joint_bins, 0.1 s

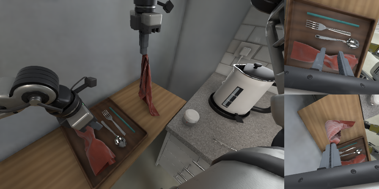R joints 124 34 -113 80 -61 92 -62, 496 -190 273, 0 3 -100, -97 -23 -1, 2. L joints 81 36 -83 124 -100 82 21, 356 50 107, 10 -22 -97, -92 -40 0, 31. Torso joints 477. Base. Head -22 45. Camera 115 -31 442, 66 -27 -71, -38 -93 0

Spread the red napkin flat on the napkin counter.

123 127 127 121 126 127 121 0 128 128 128 128 128 128 128 71 128 128 128 128 128 128
